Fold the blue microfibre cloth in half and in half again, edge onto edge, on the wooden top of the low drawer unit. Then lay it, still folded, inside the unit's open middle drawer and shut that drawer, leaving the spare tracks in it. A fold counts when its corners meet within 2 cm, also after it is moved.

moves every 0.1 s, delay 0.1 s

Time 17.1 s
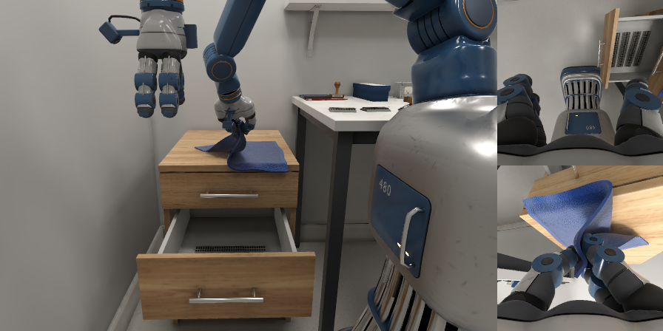C517 R492542471521581554406502533000t500491616i518507619m485508620e520439412 L466512370500600500497500600115t500572616i515429617m485429617e532427342

R518504500500514511500
R518505501500514511500m500492496
R518506501499514512500
R517506501499514512500
R516507500500514512500
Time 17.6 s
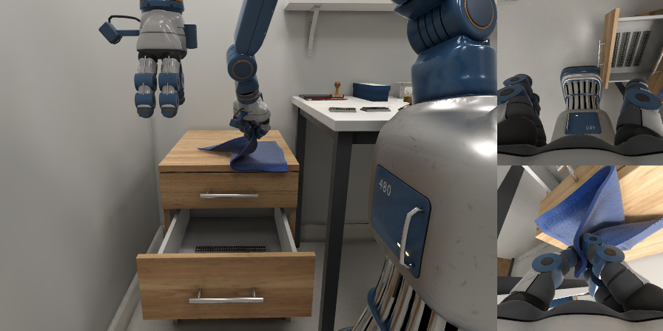C517 R502545472516586548420483558000t500491616i519507619m485508620e523435412 L466512370500600500497500600115t500572616i515429617m485429617e532427342

R515508500500514512500
R514509500499514512500
R514510501499514512500
R513510501500514512500
R512511501500514511500
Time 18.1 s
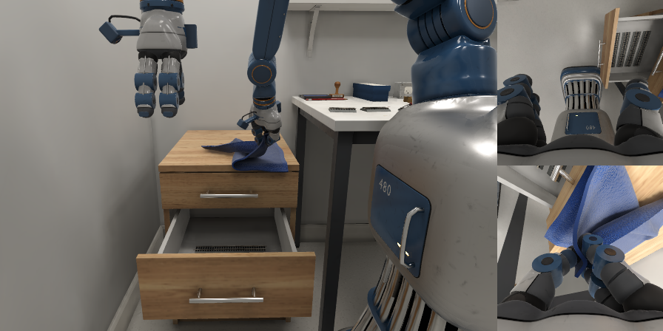C517 R510550472508589544445467577000t500491616i519506619m485508620e523435412 L466512370500600500497500600115t500572616i515429617m485429617e532427342

R511511500499514511500
R510512500499514512500
R508512500500514512500
R507512500500513511500
R507511500499512511500
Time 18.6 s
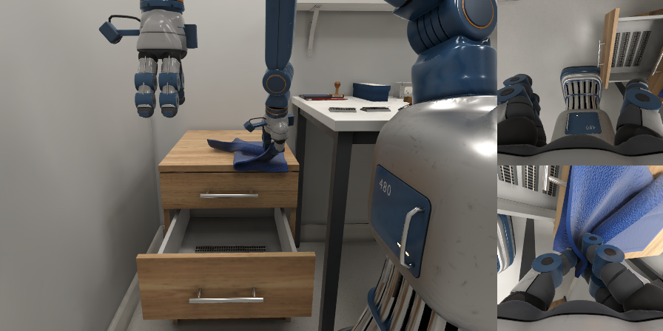C517 R515556472500591542475459588000t500491616i519506619m485509620e521438415 L466512370500600500497500600115t500572616i515429617m485429617e532427342

R505508500499509508500
R503505500500506505500
R502502500
R501500500500501501500
hold
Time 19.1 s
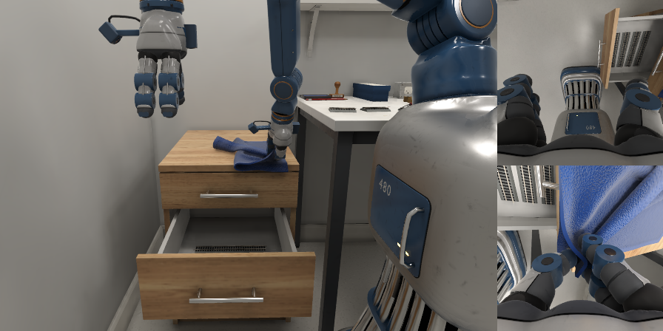C517 R517560472496591542491458590000t500491616i519506619m485509620e520440418 L466512370500600500497500600115t500572616i515429617m485429617e532427342

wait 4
Rt500510494m500492496
Rt500501498i496503501m500500499
Rt500483502i496520503m500517502
Rt500471501i496532500m500530498
Rt500469500i498532498m500529498
Rt500479499
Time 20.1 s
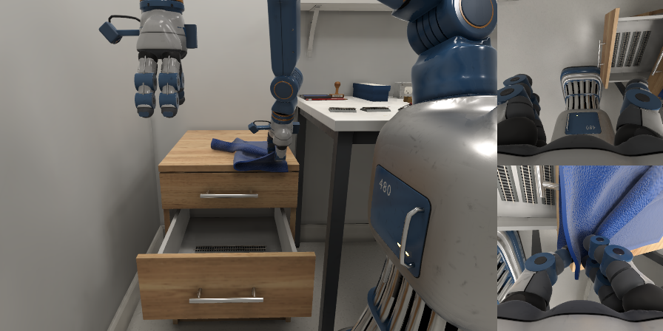C517 R517560472495591542491458590016t500479617i516518621m485517621e520440419 L466512370500600500497500600115t500572616i515429617m485429617e532427342

Rt500488498m500515497
Rt500494499
hold
hold
Rm500501500
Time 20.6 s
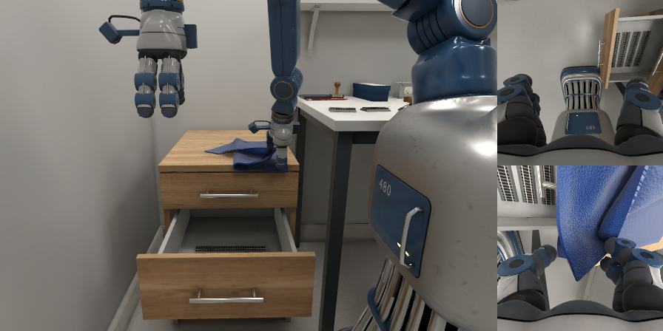C517 R517560472495591542491458590060t500458616i516540618m485540617e520440419 L466512370500600500497500600115t500572616i515429617m485429617e532427342

hold
R500499500
hold
R501498500
R501495500
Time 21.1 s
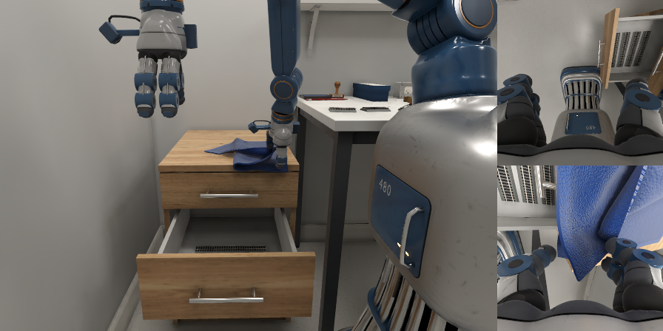C517 R517559472495591542491458590062t500457616i516541618m485542617e520439419 L466512370500600500497500600115t500572616i515429617m485429617e532427342

R500490499
R500483499
R500477499
R498476502499497499500
R496478507498493498500
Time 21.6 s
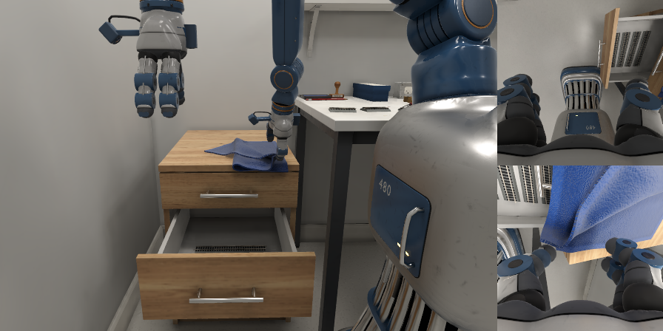C517 R517554472495591542491458590062t500457616i516541618m485542617e524433417 L466512370500600500497500600115t500572616i515429617m485429617e532427342

R492483514498490497500
R489487519497487497500
R488490522497484496500
R489491523496483496500
R488491523496484496500
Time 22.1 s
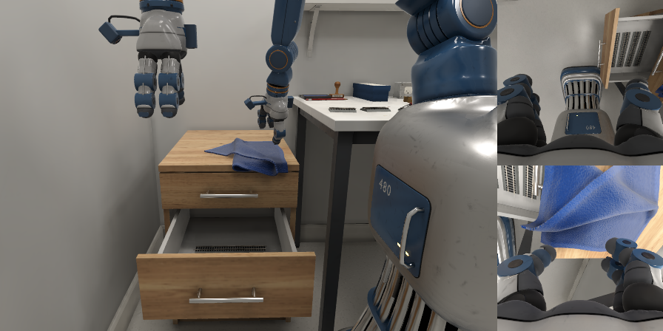C517 R512543480492593536470463588062t500457616i516541618m485542617e532424428 L466512370500600500497500600115t500572616i515429617m485429617e532427342

R488490523497484497500
R488491523497484497500
R488491523496484496500
R488491524496483496500
R488490523496483496500
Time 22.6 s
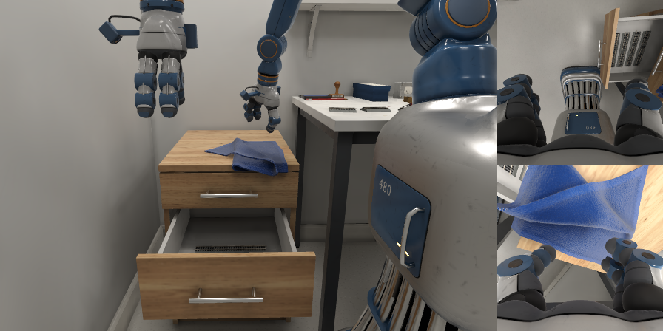C517 R505539493490596527441472576062t500457616i516541618m485542617e542422448 L466512370500600500497500600115t500572616i515429617m485429617e532427342

R488490523497484496500
R488491523497484497500
R487491523496484497500
R488491523496484496500
R488491522496483496500
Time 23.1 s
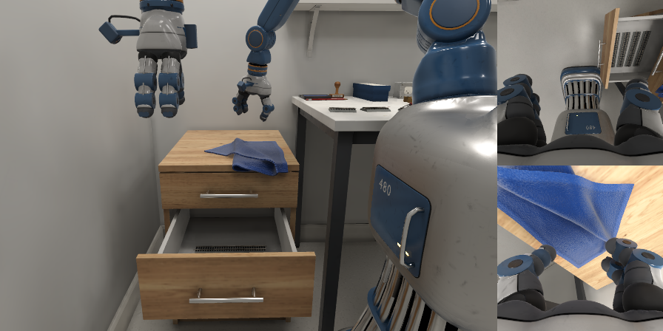C517 R498533506490598517418482555062t500457616i516541618m485542617e549427463 L466512370500600500497500600115t500572616i515429617m485429617e532427342

R487491523497483496500
R488491523497484496500
R488491523496484496500
R488491523496483497500
R487491523497483497500
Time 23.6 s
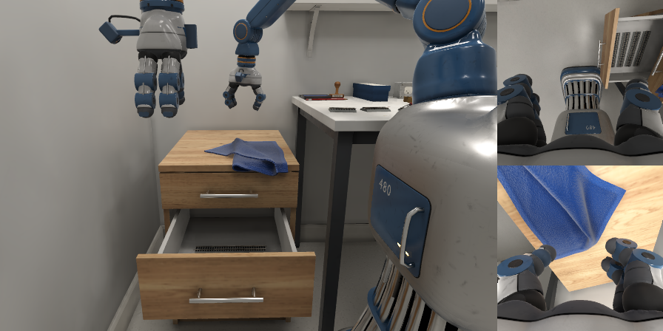C517 R491528519494600507404493527062t500457616i516541618m485542617e547438472 L466512370500600500497500600115t500572616i515429617m485429617e532427342

R488491522497485496500
R489492520497486496500
R491494516498489498500
R495496511499493499500
R498497505
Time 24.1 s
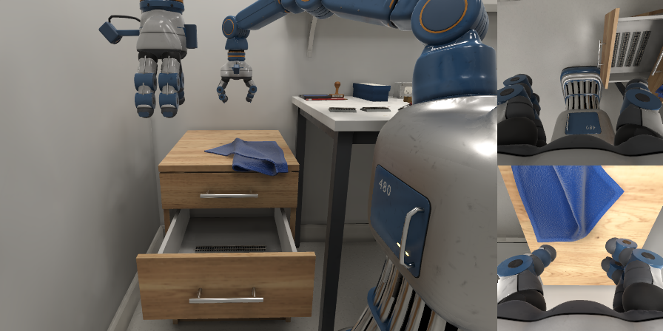C517 R485524529500600500400500501062t500457616i516541618m485542617e541458477 L466512370500600500497500600115t500572616i515429617m485429617e532427342

hold
hold
R500499500
hold
R500499500
R500498500
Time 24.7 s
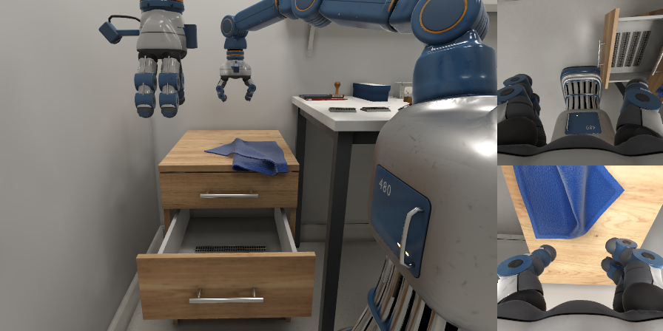C517 R484524531500600500400500497062t500457616i516541618m485542617e539461477 L466512370500600500497500600115t500572616i515429617m485429617e532427342

hold
hold
hold
R498505497500499500500
R494511493501498500500
R489520487502497500500
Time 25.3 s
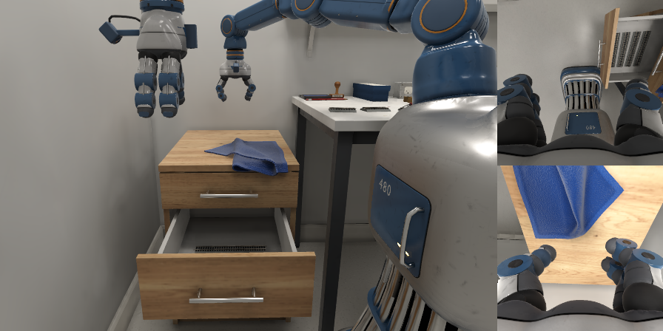C517 R484524530500600500400500497062t500457616i516541618m485542617e539461477 L466512370500600500497500600115t500572616i515429617m485429617e532427342

R486526482502496500500
R483532479502495500500
R481535477502494501500
R481536477502494501500
R482534478502495500500
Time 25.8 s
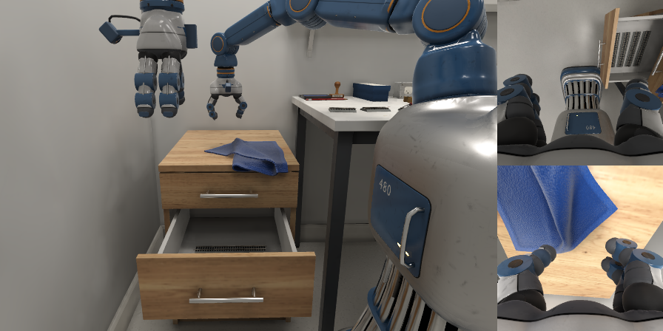C517 R476539520500600504401500488062t500457616i516541618m485542617e535463473 L466512370500600500497500600115t500572616i515429617m485429617e532427342

R485532481502496500500
R489528486502497501500
R494523492501498501500
R497520496
R499517499
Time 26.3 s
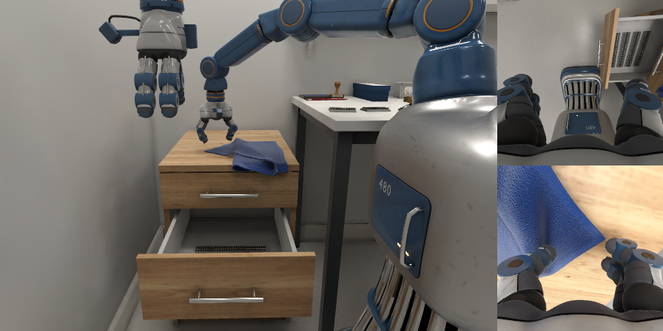C517 R468556511499600507402500481062t500457616i516541618m485542617e529472469 L466512370500600500497500600115t500572616i515429617m485429617e532427342

R500514499
R500510500
R500506500
R501503500
hold
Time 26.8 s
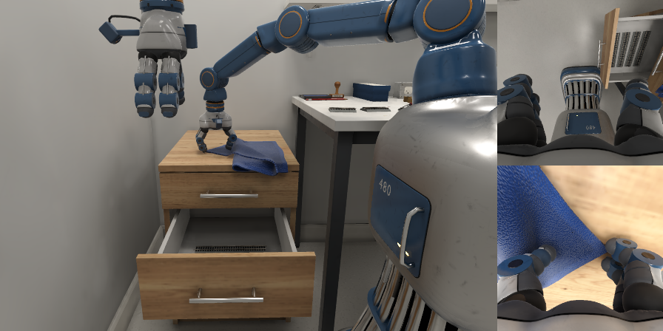C517 R468563511499600507402500481062t500457616i516541618m485542617e528478469 L466512370500600500497500600115t500572616i515429617m485429617e532427342

hold
R500500500
hold
Rt500503500i500497500m500497500
R500501500t500505500i500495500m500495500
R500502500m500495500
R501502500t500505500i500495500m500495500
R503502500t500505500i500494500m500495500
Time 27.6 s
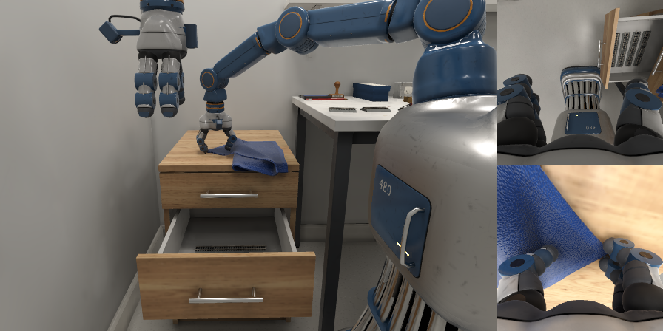C517 R468564511499600507402500481056t500460616i516538618m485538617e528479469 L466512370500600500497500600115t500572616i515429617m485429617e532427342

R503502500t500505500m500495500
R503502500t500505500i500494500m500495500
R503502500t500505500i500494500m500495500
R503502501t500505500i500494500m500495500
R503503501t500505500i500494500m500495500
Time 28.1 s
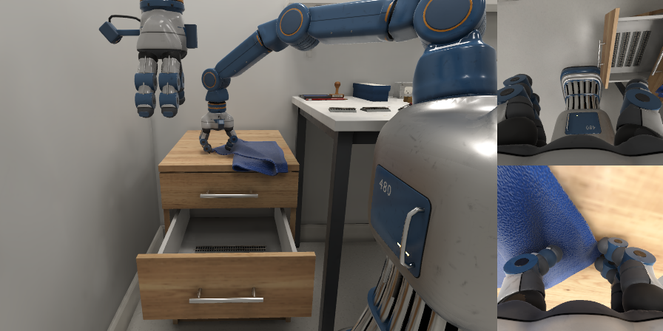C517 R470564511499600507402500481042t500466616i516530618m485531617e529477469 L466512370500600500497500600115t500572616i515429617m485429617e532427342

R503503501t500505500i500494500m500495500
R503502500t500505500i500494500m500495500
R503502500t500505500i500494500m500495500
R503503501t500505500i500494499m500495500
R503503501t500505500i500494499m500494500
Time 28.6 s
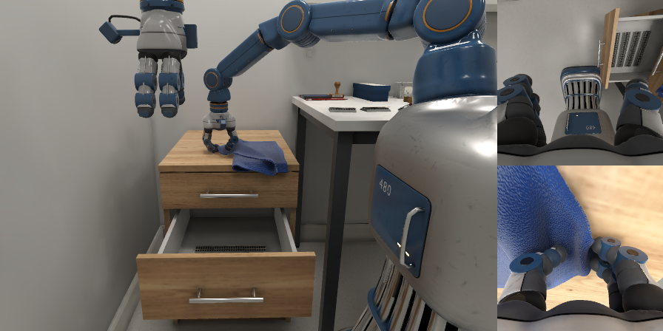C517 R471564512499600507402500481029t500472616i516523618m485525618e530475470 L466512370500600500497500600115t500572616i515429617m485429617e532427342

R503502501t500505500i500494500m500494500
R503502501t500505500i500495500m500494500
R503502501t500505500i500495500m500494500
R503502500t500504500i500493502m500494499
R502502500t500504500i500493502m500493501
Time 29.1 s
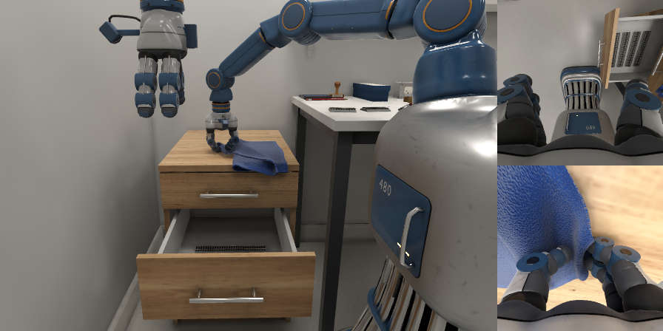C517 R473564512499600507402500481015t500479616i516516618m485517618e530473471 L466512370500600500497500600115t500572616i515429617m485429617e532427342

R503503501t500504500i500492500m500493502
R505504501t500505500i500494499m500493501
R506504501t500505500m500493499
R505503501t500505500i499496499m500494498
R505502501t500505500
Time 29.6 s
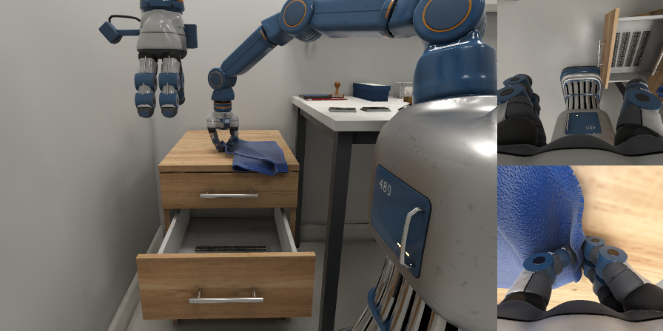C517 R474563512498600506402499481002t500484616i516509620m485510620e531471471 L466512370500600500497500600115t500572616i515429617m485429617e532427342

Rt500505500
R503503501t500503500
Rt500501499i499500500
Rt500502499m500498500
Rt500507496i500496498m500496498
Rt500511494i500492496m500492496
Rt500514491i500489494m500489494
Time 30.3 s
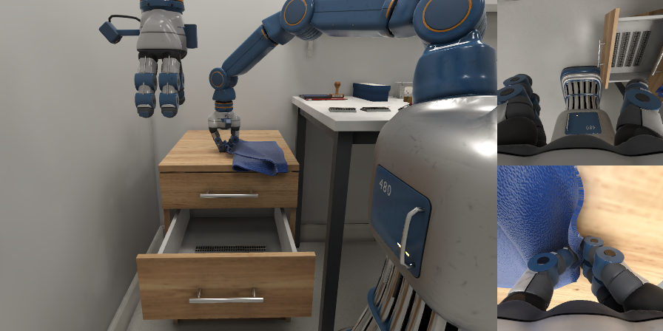C517 R475563512498600506402499481001t500486617i515510620m485510620e532470472 L466512370500600500497500600115t500572616i515429617m485429617e532427342

hold
hold
hold
R502495501500498501500
R504490502500497502500
